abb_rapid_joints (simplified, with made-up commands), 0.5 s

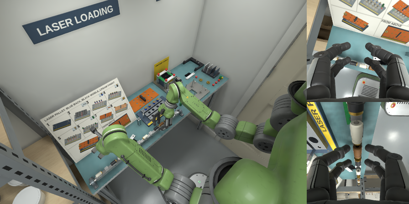R joints -16 -4 60 58 158 133 -27, 501 36 40, -2 45 -89, -100 -4 0, 30, tips 19 -23 146, 18 23 147, -18 23 146, -18 -23 147. L joints 21 -24 88 67 138 126 -138, 532 358 166, 48 14 -87, 28 -96 0, 30, tips 18 23 147, 18 -23 147, -18 -23 147, -18 23 147. Torso joints 687. Base. Camera 151 381 874, 48 -40 -78, -64 -77 0
T_ROB_R: MoveAbsJ [-15.9,-4.2,59.9,58.2,157.5,133.4,-26.6], v10, fine, tool0;
T_ROB_R: g_MoveTo 29.7;
T_ROB_R: Set_thumb [18.6,-22.8,146.2];
T_ROB_R: Set_index [18.4,22.9,146.6];
T_ROB_R: Set_middle [-18.4,22.6,146.5];
T_ROB_R: Set_ring [-18.4,-22.8,146.6];
T_ROB_L: MoveAbsJ [20.9,-24.0,87.6,67.3,138.1,125.9,-137.6], v10, fine, tool0;
T_ROB_L: g_MoveTo 29.6;
T_ROB_L: Set_thumb [18.4,22.6,146.6];
T_ROB_L: Set_index [18.4,-23.0,146.7];
T_ROB_L: Set_middle [-18.4,-23.3,146.9];
T_ROB_L: Set_ring [-18.4,23.0,146.6];
Set_torso [686.9];
Set_base [0.0,0.0,0.0];

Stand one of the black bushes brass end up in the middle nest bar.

T_ROB_R: MoveAbsJ [-15.7,-4.3,58.7,58.6,158.9,131.8,-26.0], v20, fine, tool0;
T_ROB_R: Set_thumb [18.6,-23.0,146.2];
T_ROB_R: Set_index [18.4,22.7,146.1];
T_ROB_R: Set_middle [-18.4,19.6,147.5];
T_ROB_R: Set_ring [-18.4,-19.8,147.6];
T_ROB_L: g_MoveTo 30.1;
T_ROB_L: Set_thumb [18.4,23.3,146.7];
T_ROB_L: Set_index [18.4,-22.9,146.7];
T_ROB_L: Set_middle [-18.4,-23.4,147.1];
T_ROB_L: Set_ring [-18.4,23.2,146.8];
Set_base [-0.1,0.1,0.0];
